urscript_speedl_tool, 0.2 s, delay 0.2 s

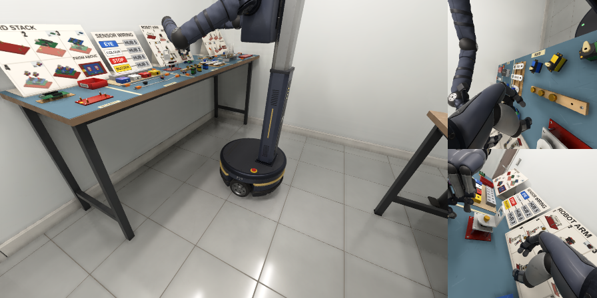R -333 162 1641, -23 96 -12, -86 -26 -44, 33, tips 15 23 125, 24 71 125, 7 71 125, -10 41 66, -22 39 60. L -282 174 1461, -25 85 46, -89 -1 -46, 13, tips 16 -27 124, 17 -67 125, 6 -43 68, -10 -40 59, -22 -40 54. Base. Camera 1127, 1 55 83, 100 -2 0

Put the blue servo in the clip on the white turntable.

speedl(in_tool([0.000, 0.000, 0.000, 0.00, 0.00, 0.00]), a=5) # right
rq_move(167) # right
set_thumb([0.000, 0.000, 0.000]) # right
set_index([0.000, 0.000, 0.000]) # right
set_middle([0.000, 0.000, 0.000]) # right
set_ring([0.000, 0.000, 0.000]) # right
set_little([0.000, 0.000, 0.000]) # right
speedl(in_tool([0.122, -0.218, -0.046, -0.29, -0.12, -0.42]), a=5) # left
rq_move(198) # left
set_thumb([0.000, 0.000, 0.000]) # left
set_index([0.000, 0.000, 0.000]) # left
set_middle([0.000, 0.000, -0.003]) # left
set_ring([0.000, 0.001, 0.006]) # left
set_little([0.000, 0.000, 0.000]) # left
set_base([0.000, 0.000, 0.00])
